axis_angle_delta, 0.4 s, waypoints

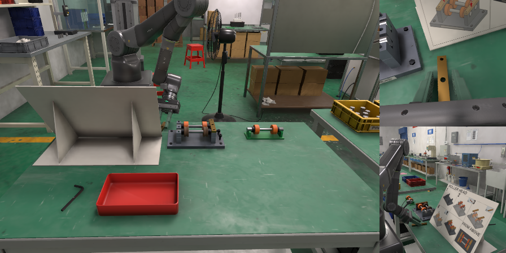R 383 164 17, 73 -29 -62, -36 -93 0, 31. Base. Camera 1335 141 504, -88 13 -46, 14 99 2

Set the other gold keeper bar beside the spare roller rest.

position: 0.1 -0.1 1.0; rotation: 0.56 0.83 0.00 0.1; gripper: 3.0
base: 0.0 0.0 0.0
